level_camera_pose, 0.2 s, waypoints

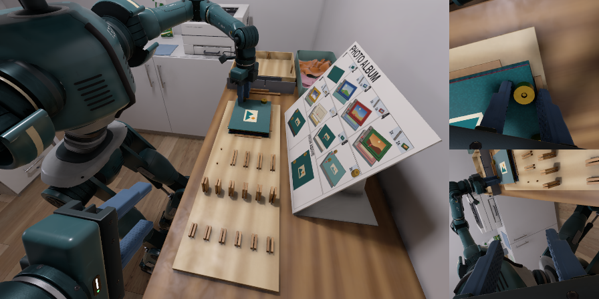R -118 252 138, 17 47 87, -9 89 -46, 51. L 64 415 697, 0 100 0, 62 0 78, 31. Base. Camera 1316, -1 71 71, 100 2 0
R471563284517547587491589454051 L516604424500600500562500578031 B500500500

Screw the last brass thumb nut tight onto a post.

L516604424500600500515500599031
